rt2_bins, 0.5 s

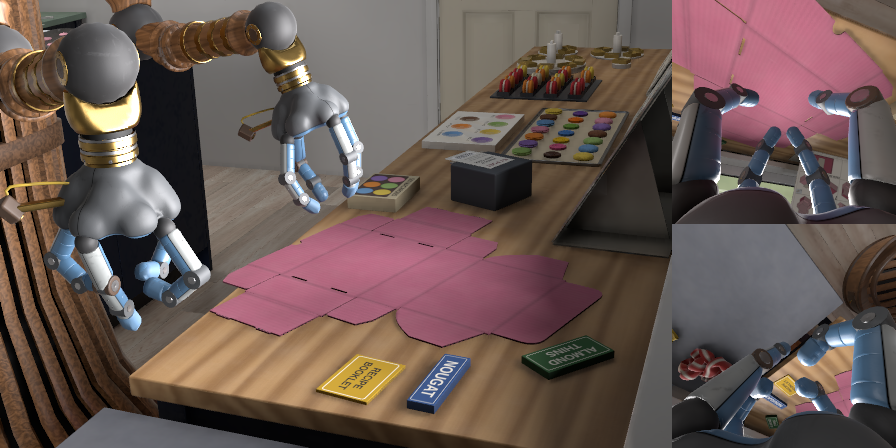R 616 -538 963, 0 0 -100, 0 100 0, 14, tips 0 0 179, 35 0 132, 0 34 132, -34 0 132. L 618 51 927, 38 0 -93, -81 48 -33, 59, tips 0 59 179, 60 0 179, 0 -20 179, -19 0 179. Base. Camera 1228 -1335 1411, -38 86 -34, 92 39 -5

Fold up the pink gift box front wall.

0 128 128 128 128 128 128 236 128 128 128 128 128 128 128 128 128 128 128 128 132 127 115 142 123 60 177 128 128 128 128 128 128 128 128 128 128 128 128 128 128 128
